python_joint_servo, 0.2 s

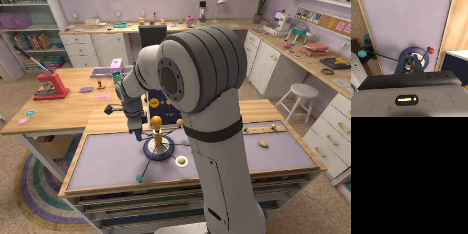R joints -29 20 108 0 52 117, 485 239 131, 0 0 -100, 100 5 0, 20. Torso joints 520. Base. Camera 6 141 658, 73 -8 -67, -11 -99 0
arm.servo_j([-0.514, 0.352, 1.885, -0.004, 0.904, 2.034])
arm.gripper.move(0.020)
torso.move(0.520)
base.move(0.000, 0.000, 0.000)

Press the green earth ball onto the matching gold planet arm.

arm.servo_j([-0.514, 0.360, 1.890, -0.004, 0.892, 2.034])
arm.gripper.move(0.015)
